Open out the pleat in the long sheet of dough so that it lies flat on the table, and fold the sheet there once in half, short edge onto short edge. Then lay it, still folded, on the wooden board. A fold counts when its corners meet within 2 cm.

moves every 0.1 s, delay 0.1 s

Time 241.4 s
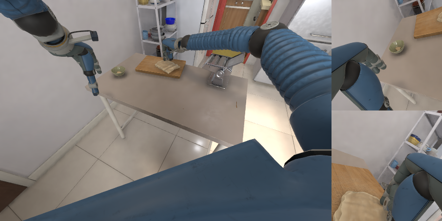C548 R503616501481588544460453578000t537570629i533570696m510570620r481565606e591536365 L418585380495600505532506405154t526517696i537333698m507332700r478331694e447446269

Ri501494497
hold
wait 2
R499497495
R499494496
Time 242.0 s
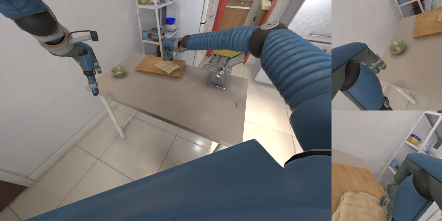C548 R503616501481588543460453578000t537570629i533567694m510570620r481565606e591536365 L418585380495600505532506405154t526517696i537333698m507332700r478331694e447446269

R499488496
R500483495e495494501
R500477492i499502501e499490500
R501474488499500499500i498509504e502486499
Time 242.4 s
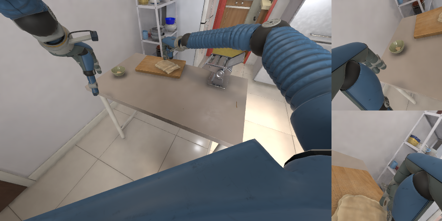C548 R503613501481588544460453578000t537570629i534566694m510570620r481565606e591534365 L418585379495600505532506405154t526517696i537333698m507332700r478331694e447446269

R501471483498500498500i498510504e504481498
R502469479497500498500i499507503e507478497
R502468472495500498500e510475495
R503467468494500498500
